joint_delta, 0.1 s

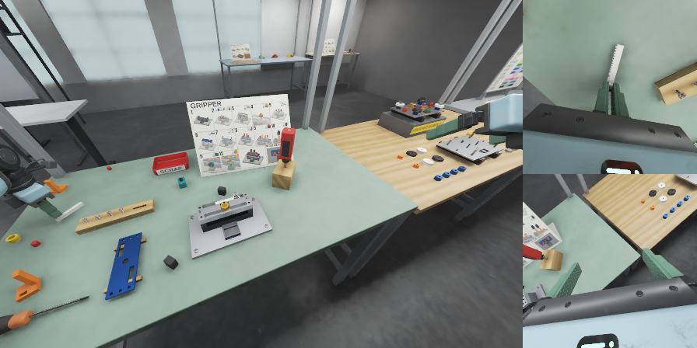R joints 134 79 -81 119 -107 81 -133, 517 -423 315, 71 -10 -70, -15 -99 0, 110. L joints 104 54 -78 29 85 -86 -47, 538 664 32, 0 0 -100, -36 -93 0, 6. Torso joints 421. Base. Head 0 40. Camera 191 0 488, 76 0 -64, 0 -100 0

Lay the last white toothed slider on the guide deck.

L503502500504499497502494 B500500500 E501500
